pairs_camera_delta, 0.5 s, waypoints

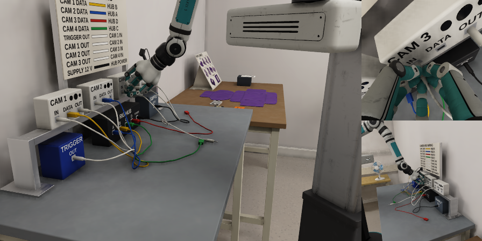R -195 -113 1174, -71 58 40, 64 76 3, 12, tips 0 -11 144, 11 -2 145, 9 13 146, -9 13 147, -11 -1 145. Base. Camera 401, 0 -96 -29

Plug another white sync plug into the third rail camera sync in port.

position x=+5 y=+0 z=-2 rotation rx=-0.3 ry=+0.0 rz=+0.0 grip=+12 thumb thumb_x=+0 thumb_y=-8 thumb_z=+1 index index_x=+8 index_y=-3 index_z=+0 middle middle_x=+5 middle_y=+7 middle_z=+0 ring ring_x=-4 ring_y=+6 ring_z=+0 little little_x=-9 little_y=-4 little_z=+0
